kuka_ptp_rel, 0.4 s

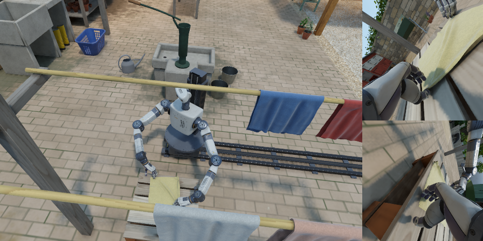R joints 73 16 -86 67 104 -53 -91, 617 49 270, 41 16 -90, -51 86 -8, 59, tips 15 9 124, 21 83 126, 4 85 125, -13 85 122, -28 87 109. L joints 61 53 -67 49 134 -51 -96, 687 426 277, 39 -11 -91, -49 82 -31, 25, tips 15 -27 124, 21 -67 125, 4 -67 125, -13 -67 121, -27 -69 109. Torso joints 96. Base. Camera 1311 827 2065, -57 -39 -72, -60 80 4

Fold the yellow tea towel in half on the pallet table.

R: PTP_REL {A1 0.94, A2 0.29, A3 0.21, A4 0.96, A5 -0.03, A6 -0.54, A7 1.09}
R: GRIP(58.8)
R: SET_index({index_x 0.0, index_y 0.9, index_z -0.6})
L: PTP_REL {A1 3.44, A2 3.45, A3 -3.98, A4 4.94, A5 -0.44, A6 0.38, A7 4.53}
L: GRIP(60.3)
L: SET_thumb({thumb_x 0.1, thumb_y 17.4, thumb_z 0.0})
L: SET_index({index_x 0.1, index_y -17.7, index_z 0.1})
L: SET_middle({middle_x 0.0, middle_y -17.4, middle_z 0.1})
L: SET_ring({ring_x 0.2, ring_y -17.0, ring_z 0.1})
L: SET_little({little_x 0.0, little_y -18.1, little_z 0.0})
SET_torso({t1 2.0})
